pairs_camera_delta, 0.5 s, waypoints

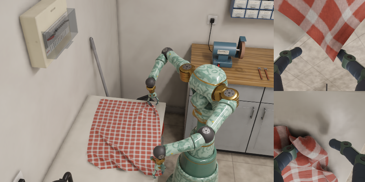R 120 93 2027, 17 87 46, 98 -11 -15, 30, tips 0 -25 97, 0 16 96. L 116 445 1535, 2 82 57, 81 -35 47, 39, tips 0 25 96, 0 -25 97. Camera 2169, -1 -81 -58

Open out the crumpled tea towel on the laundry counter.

R: position x=+0 y=-10 z=-8 rotation rx=+0.0 ry=+0.1 rz=-0.1 grip=+8 thumb thumb_x=+0 thumb_y=+0 thumb_z=+0 index index_x=+0 index_y=+8 index_z=+1 | L: position x=+0 y=-12 z=-8 grip=-1 thumb thumb_x=+0 thumb_y=+0 thumb_z=+0 index index_x=+0 index_y=+0 index_z=+0
